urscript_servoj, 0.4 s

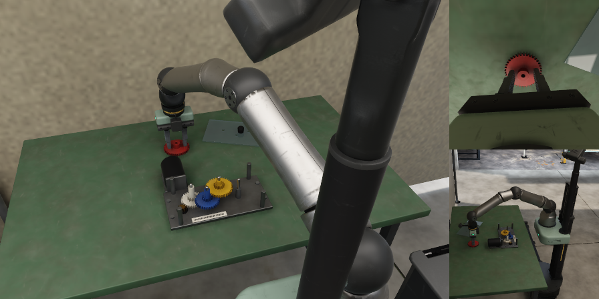R joints -18 56 3 59 -3 64 21, 679 232 22, 0 0 -100, 1 -100 0, 40. Torso joints 496. Base. Camera -287 332 750, 76 -20 -62, -26 -97 0
servoj([-0.3202, 0.9837, 0.0558, 1.0297, -0.0496, 1.1237, 0.3641])
rq_move(163)
set_torso([0.496])
set_base([0.000, 0.000, 0.0000])

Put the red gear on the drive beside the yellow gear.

servoj([-0.3212, 0.9855, 0.0557, 1.0258, -0.0497, 1.1253, 0.3648])
rq_move(255)
